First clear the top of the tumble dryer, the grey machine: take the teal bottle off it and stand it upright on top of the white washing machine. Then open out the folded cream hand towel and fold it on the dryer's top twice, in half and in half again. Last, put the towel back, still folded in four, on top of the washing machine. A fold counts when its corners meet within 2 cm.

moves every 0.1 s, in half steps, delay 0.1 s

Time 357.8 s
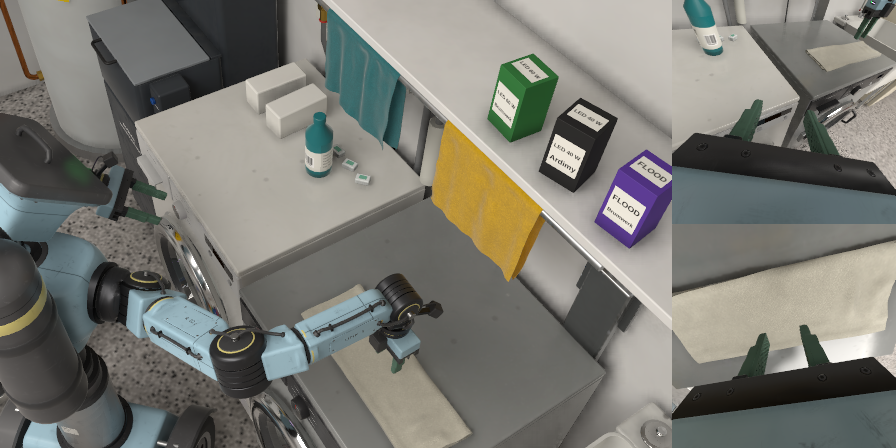C551 R536839439500600499554499416047e469786405 L413825520588547498494507400058e313839558

R490504519
R496502506
hold
hold
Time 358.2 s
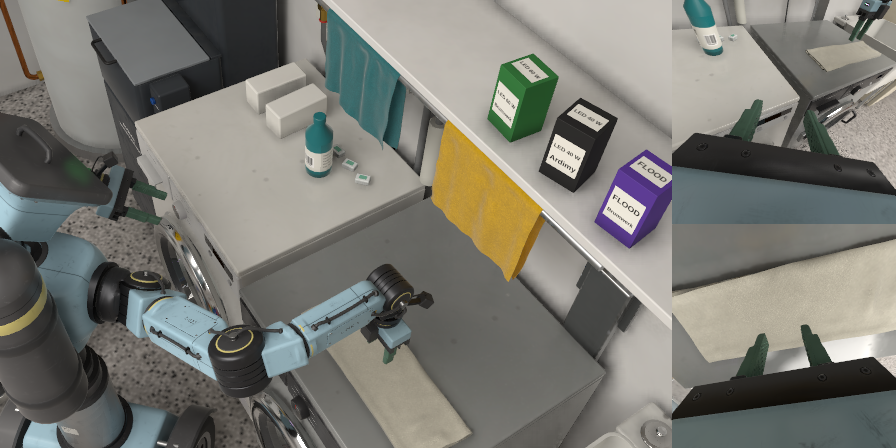C551 R533840443500600500554500416047e468785405 L413825520588547498494507400058e313839558

hold
hold
R509516495500502500500
R517534487
R522552483502504499500
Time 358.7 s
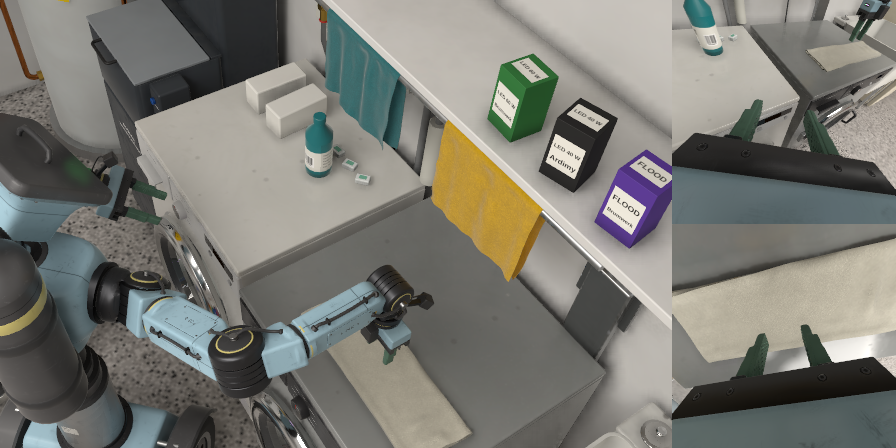C551 R533841443500600500554500416047e469786405 L413825520588547498494507400058e313839558

R520562484
R510556492
R504542499
R500522500
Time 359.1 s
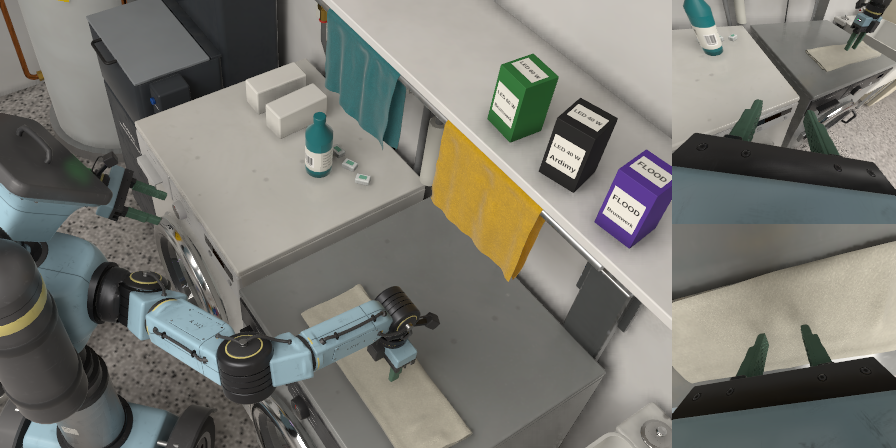C551 R537853440500600501552501415047e471791405 L413825520588547498494507400058e313839558

hold
R500500500500502500497
hold
hold
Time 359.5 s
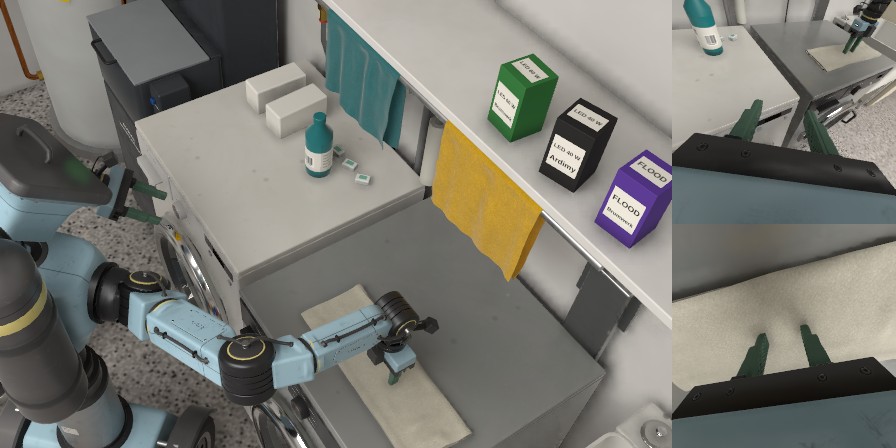C551 R537856440500600501552501415044e471792405 L413825520588547498494507400058e313839558

hold
R500502500
R500504500
R500506500500500500503
R500506500
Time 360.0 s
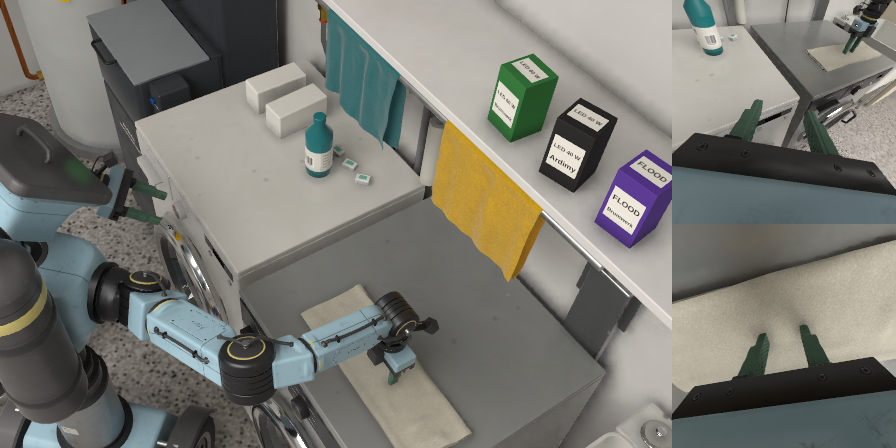C551 R537857440500600501552501414046e471792405 L413825520588547498494507400058e313839558

R500506500
R500506500
R500506500
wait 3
R500506500498498501490
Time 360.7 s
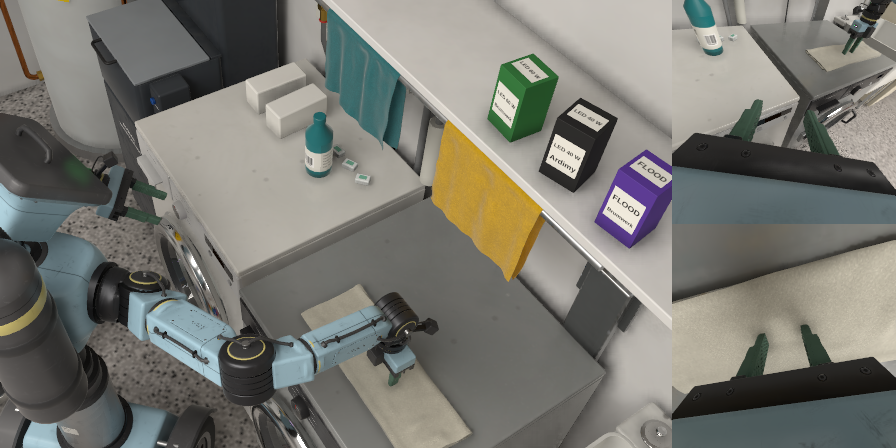C551 R537857440500600501552501414046e471792405 L413825520588547498494507400058e313839558

R500506500500498500490
R500506500500500500490
R500506500500500500490
R500506500500500500490
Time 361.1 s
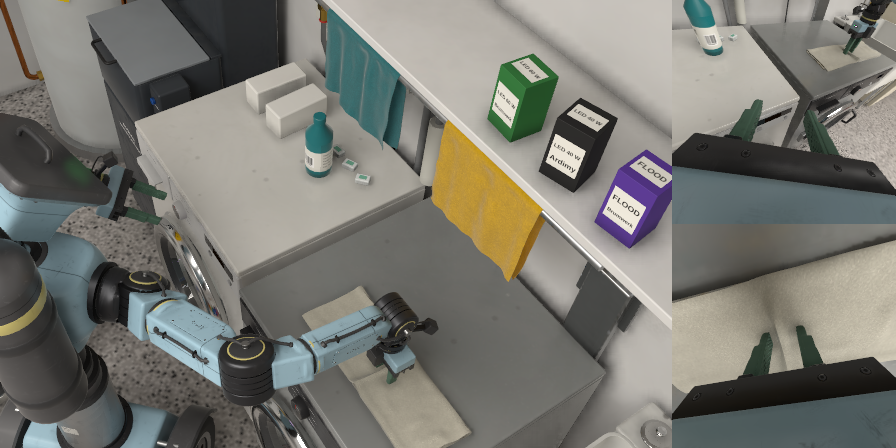C551 R537857440500600500552500415028e471792405 L413825520588547498494507400058e313839558

R500506500500500500490
R500506500501500502490
R500506500501500502491
R500508500500500500492
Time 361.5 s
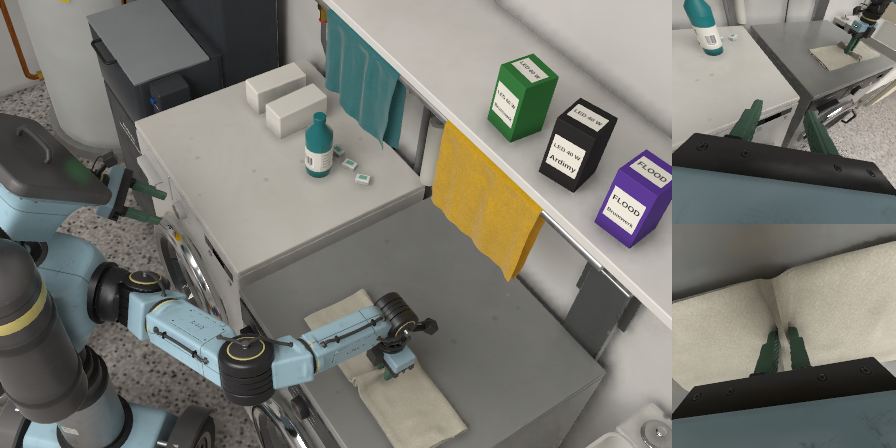C551 R537857440500600501552501415011e471792405 L413825520588547498494507400058e313839558

R500506500500500500495
R500506500498500501495
hold
hold
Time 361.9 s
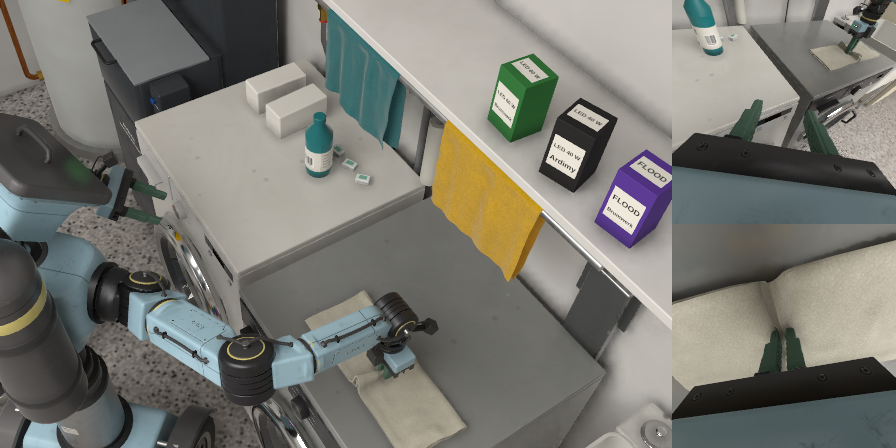C551 R537857440500600500552500414008e471792405 L413825520588547498494507400058e313839558

hold
R500486500
R501466502497500499500
R500440500495500498500
R500416500492498496500
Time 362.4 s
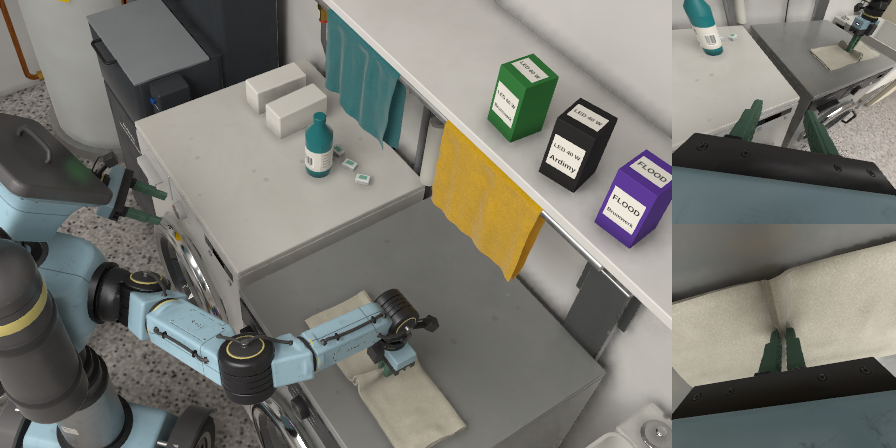C551 R537854440501600499552499415008e471790405 L413825520588547498494507400058e313839558

R504404494489498493500
R510400486486498490500
R517400472481498488500
R525402463477498485500
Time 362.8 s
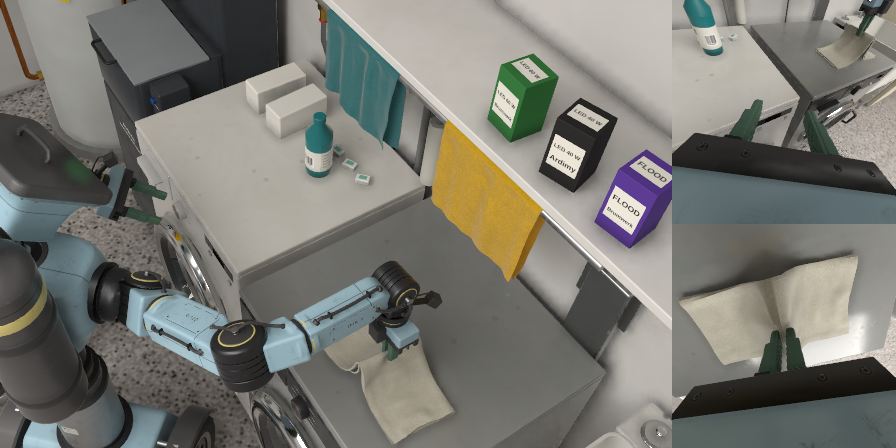C551 R538834439505600492553490416008e469783408 L413825520588547498494507400058e313839558

R530404455473498484500
R531408452470498481500
R518430474472498481500e484456525
R501458502474500482500
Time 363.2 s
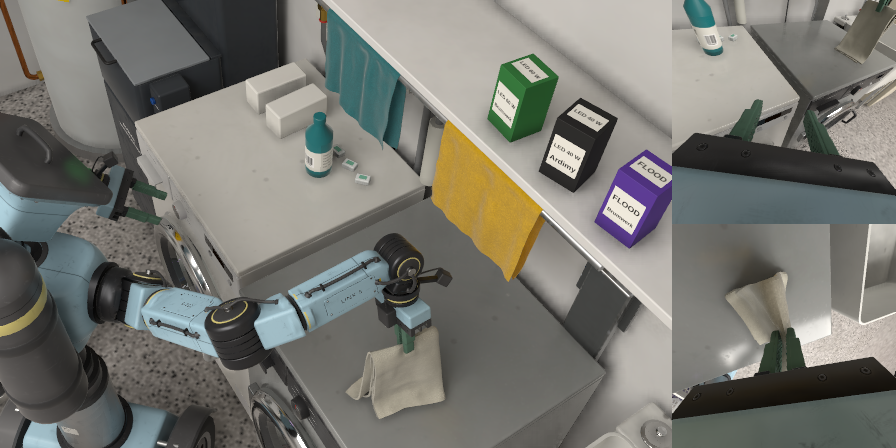C551 R544813429516595473551469420008e468774413 L413825520588547498494507400058e313839558

R478494534477500485500
R462526559481500488500e494496496
R454540571484500491500e504506499
R454542571486500492500
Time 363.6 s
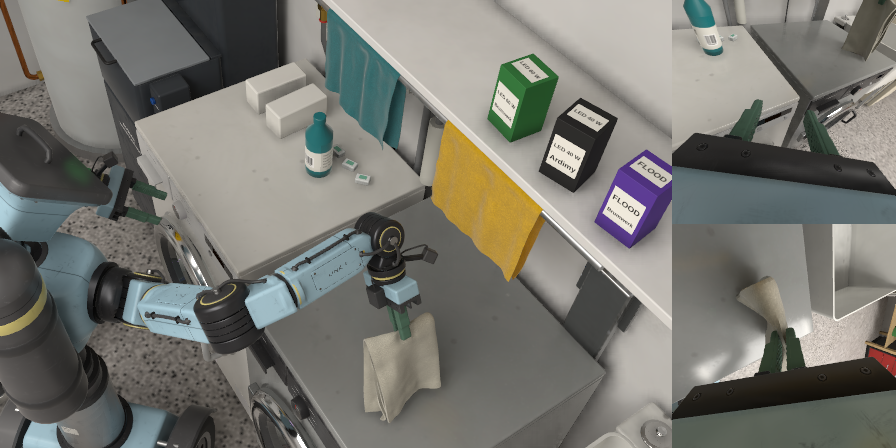C551 R541809433526587459547451427008e464769415 L413825520588547498494507400058e313839558

R455546568489500493500
R456552565492500495500
R459560562492500496500
R460564560492500496500
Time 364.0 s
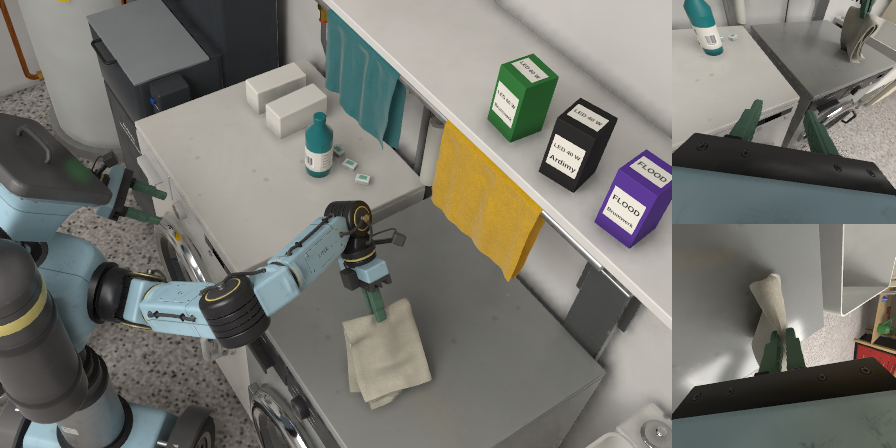C551 R530820450532581450544441432008e467768419 L413825520588547498494507400058e313839558

R460564560494500496500
R460564560494500496500e530504551
R462564559494500496500e532506558
R462566559493500498500e537518561
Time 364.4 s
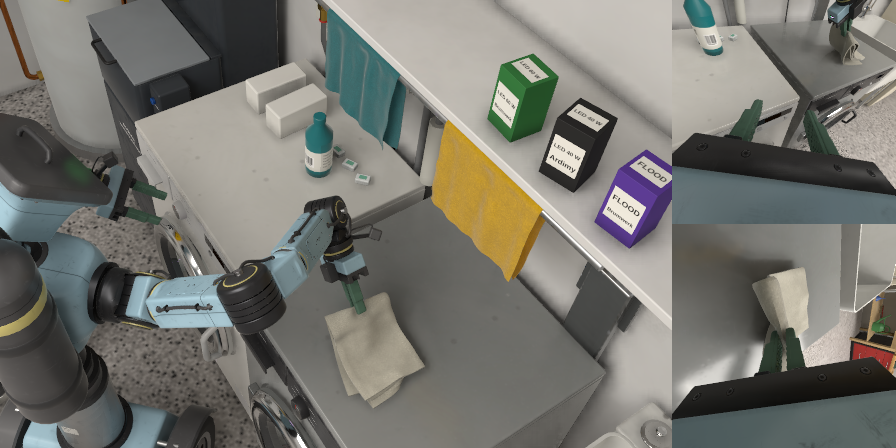C551 R522834463535577446541436435008e473769428 L413825520588547498494507400058e313839558

R461566557493500498500
R461562557494500496500
R464550554496500495500e533530560
R469542548497500497500e524522559
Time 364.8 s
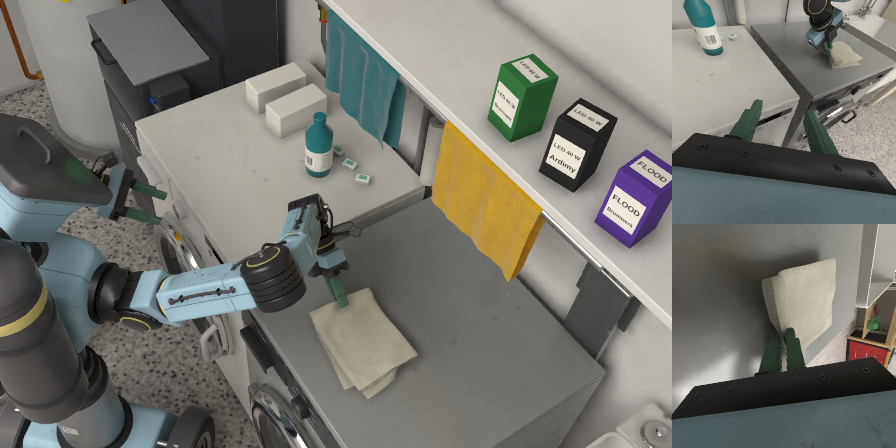C551 R513848476537573442540432439008e482775442 L413825520588547498494507400058e313839558

R473530538497500499500
R481520528498500501500
R491510516
R498504505
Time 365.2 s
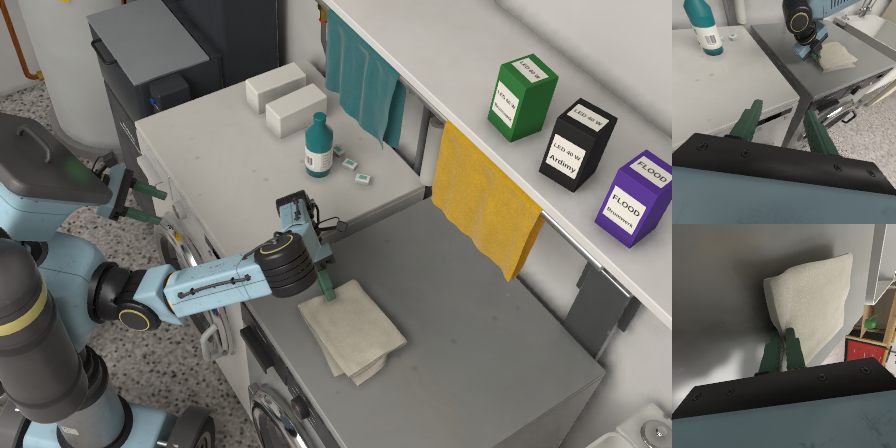C551 R508855485538571441539430440008e486780452 L413825520588547498494507400058e313839558

hold
hold
R505486490
R513468478
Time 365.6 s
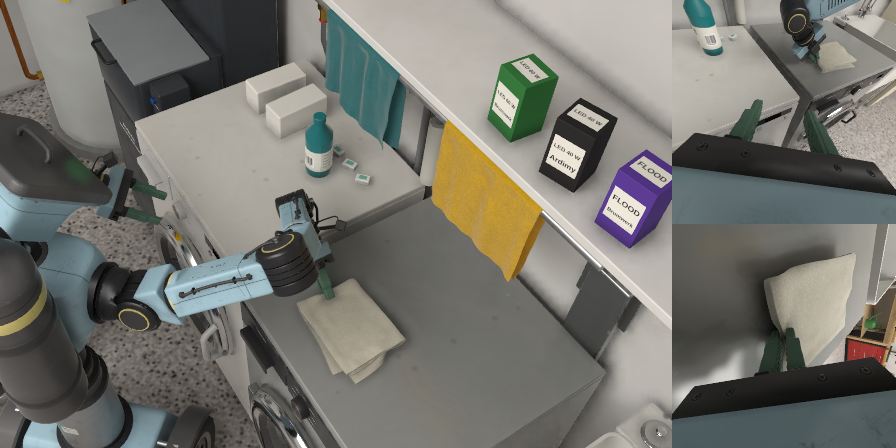C551 R508855485538571441539430440008e486780453 L413825520588547498494507400058e313839558

R522448466499500498500
R529434457
R533424451
R534422449
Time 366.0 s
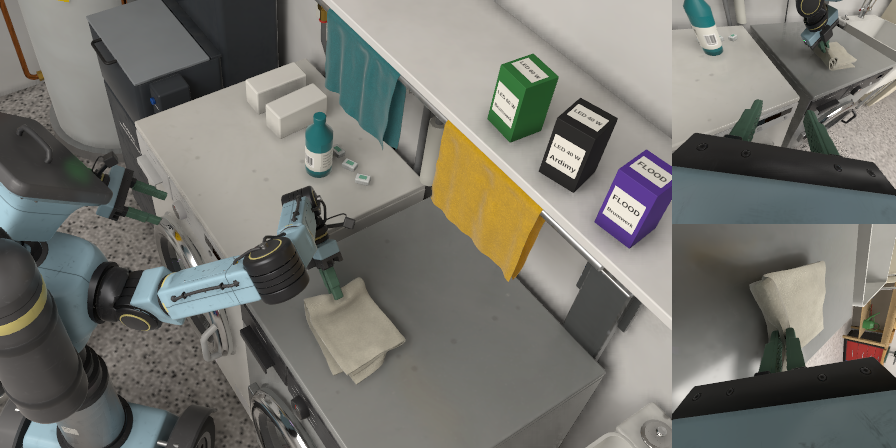C551 R513843478538571441539430440008e482774444 L413825520588547498494507400058e313839558

R536424446
R537428444497498499500
R537436439
R539444439
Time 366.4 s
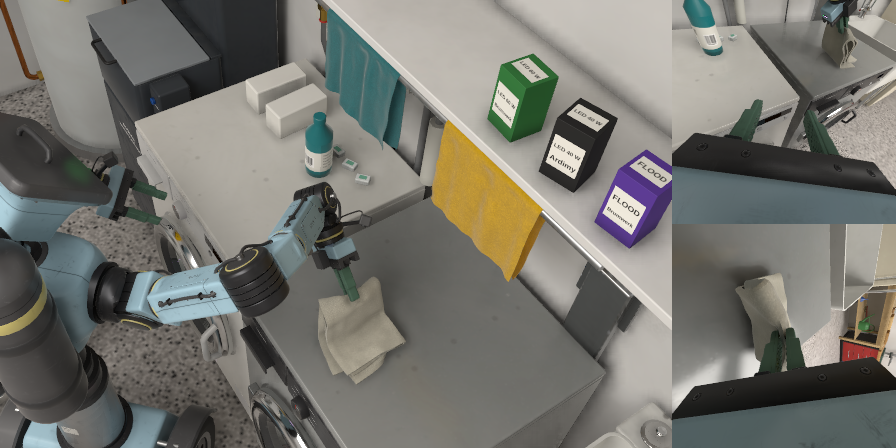C551 R520827465538571441539430440008e473767433 L413825520588547498494507400058e313839558

R543450437
R545454436
R544456435
R543456433
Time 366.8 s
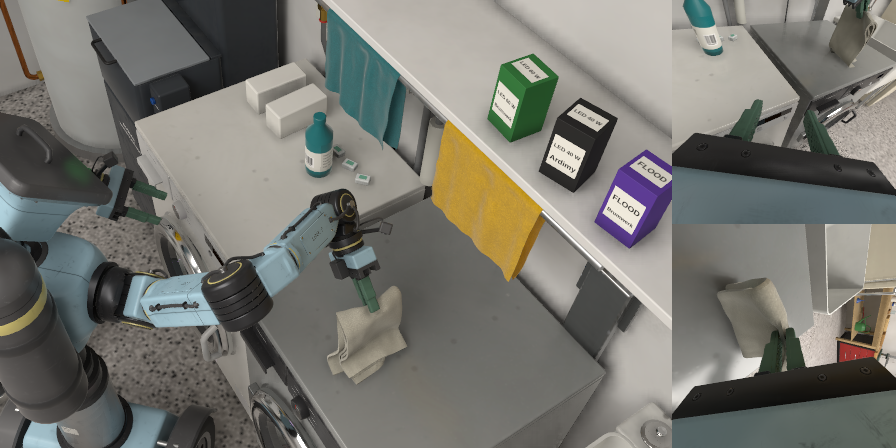C551 R529817451538571441539430440008e467765424 L413825520588547498494507400058e313839558

R544456435499500498500e487508471
R544458435e495518470
R542460435e498514477
R540460440
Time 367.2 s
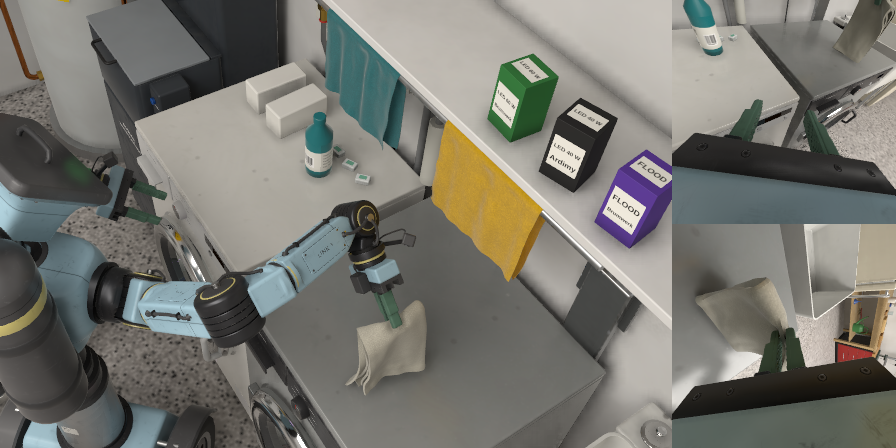C551 R539808437538571441539430440008e464767418 L413825520588547498494507400058e313839558

R531468452
R522478466
R511488483
hold
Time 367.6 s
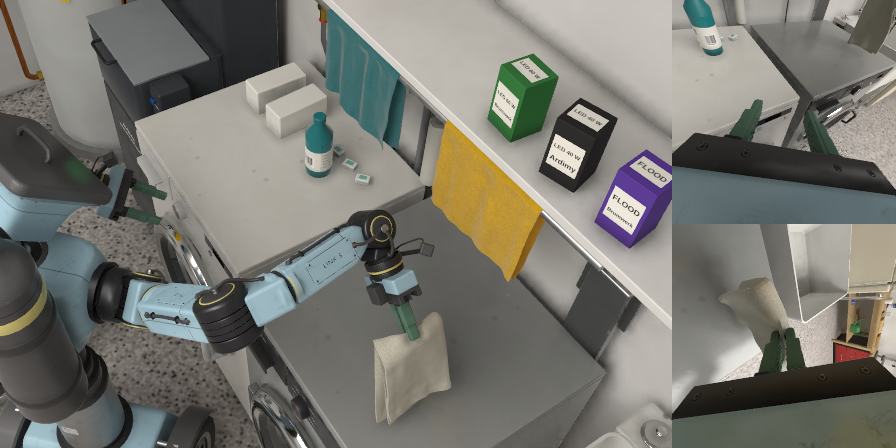C551 R545802427538571441539430440008e464768416 L413825520588547498494507400058e313839558

hold
hold
hold
hold
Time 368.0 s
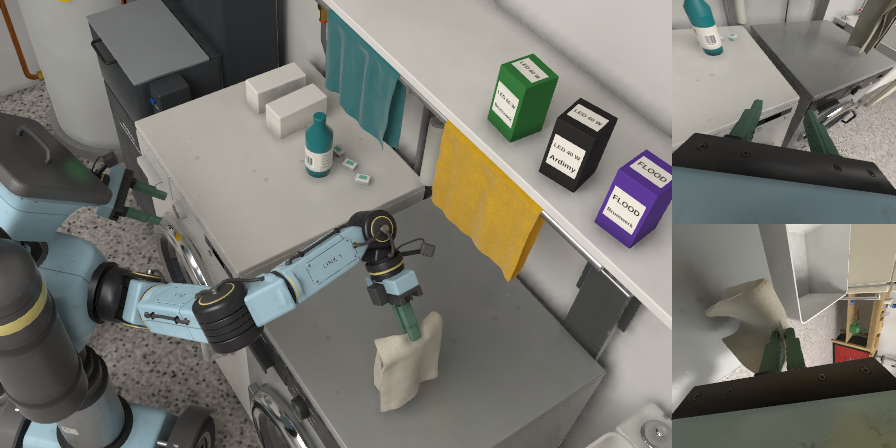C551 R545802427538571441539430440008e464768416 L413825520588547498494507400058e313839558

hold
hold
hold
hold
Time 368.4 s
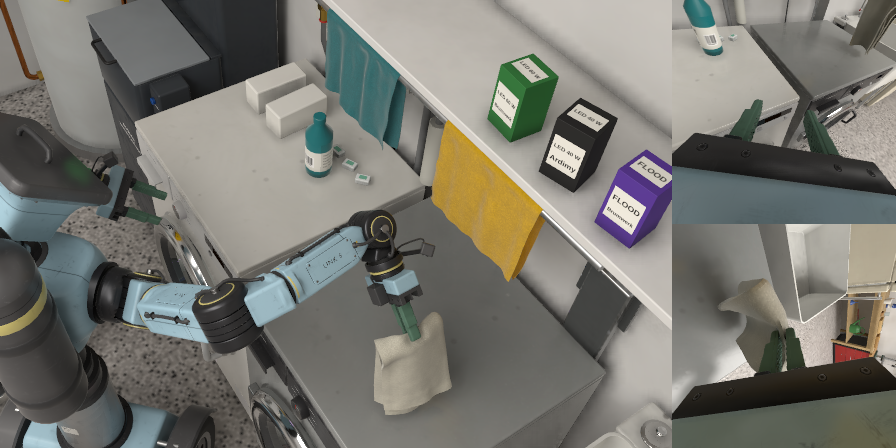C551 R545802427538571441539430440008e464768416 L413825520588547498494507400058e313839558

hold
hold
hold
hold
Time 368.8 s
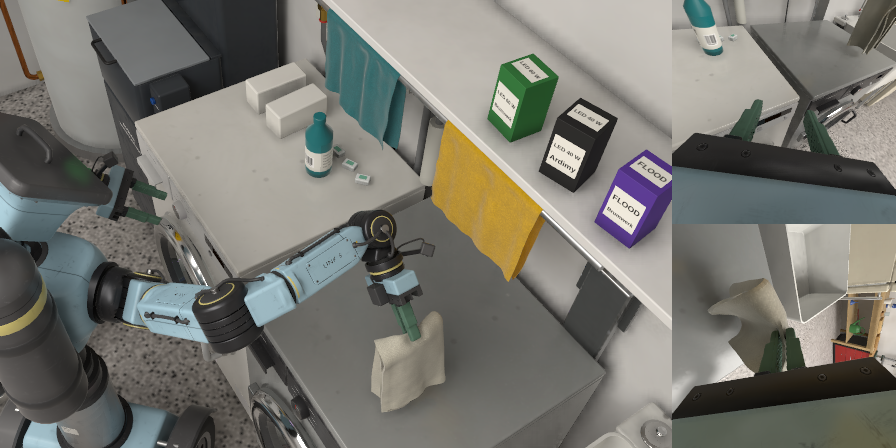C551 R545802427538571441539430440008e464768416 L413825520588547498494507400058e313839558

hold
hold
hold
hold
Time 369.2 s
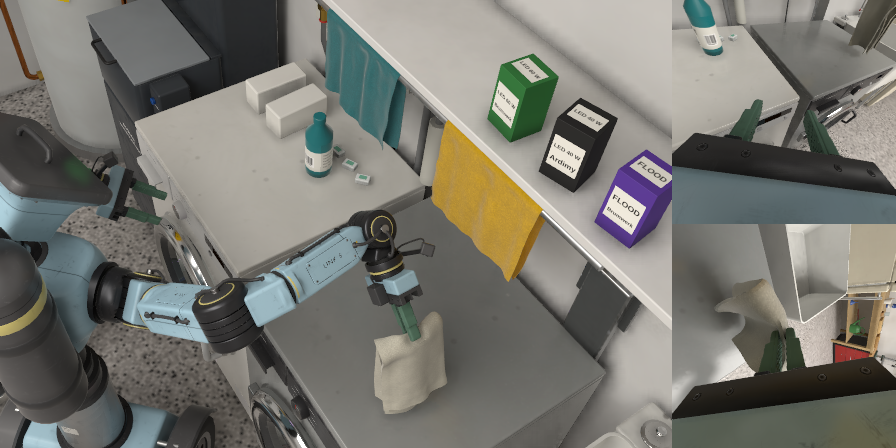C551 R545802427538571441539430440008e464768416 L413825520588547498494507400058e313839558

hold
hold
hold
hold
